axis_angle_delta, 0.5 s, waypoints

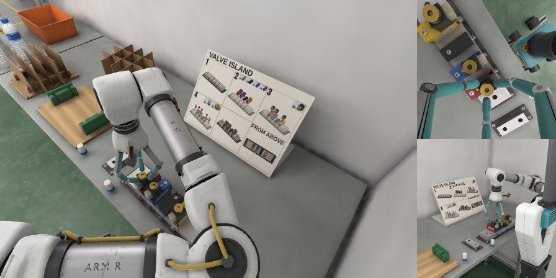R 382 -153 110, -1 0 -100, -43 90 1, 31, tips 0 -22 199, 19 11 199, -19 11 200. Base. Camera 215 -532 696, 51 42 -75, 65 -76 2

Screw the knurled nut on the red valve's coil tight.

position: 0.0 0.1 0.1; rotation: 0.00 0.00 1.00 38.8; thumb: 0.0 0.1 0.0; index: 0.0 0.0 0.0; middle: 0.0 0.0 0.0
